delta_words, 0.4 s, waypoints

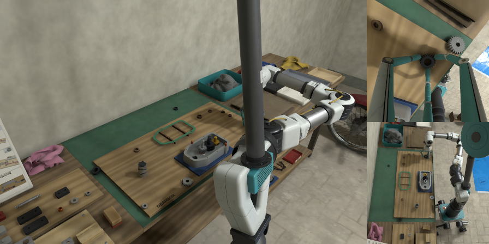R 375 846 1215, 0 100 0, 67 0 -74, 43, tips 0 -29 199, 24 14 200, -23 13 200. Base. Camera 872, 2 56 83, 100 -3 0

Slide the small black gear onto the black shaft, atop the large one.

R right 0 tipaway 0 close 20t500522494i472484490m527485490 B500500500
